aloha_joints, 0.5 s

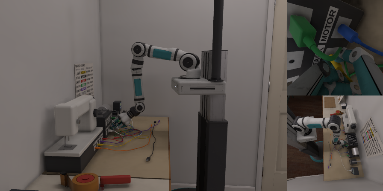R joints 21 70 115 -19 -57 -146, 584 -126 44, 79 -1 -62, -49 60 -63, 24, tips 0 24 114, 10 -5 144, -16 -19 82, -8 8 144, -16 -5 147. Torso joints 814. Base. Camera 384 1657 561, -1 -99 -15, -100 1 0
[0.362, 1.219, 2.011, -0.328, -0.990, -2.544, 0.15, 0.000, 0.024, 0.114, 0.010, -0.005, 0.144, -0.016, -0.019, 0.082, -0.008, 0.008, 0.144, -0.016, -0.005, 0.147, 0.814, 0.000, 0.000, 0.000]

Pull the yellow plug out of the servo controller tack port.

[0.372, 1.222, 2.044, -0.330, -1.026, -2.560, 0.13, 0.000, 0.028, 0.107, -0.004, 0.003, 0.134, -0.012, -0.017, 0.093, 0.002, -0.003, 0.134, -0.015, -0.005, 0.147, 0.814, 0.000, 0.000, 0.000]
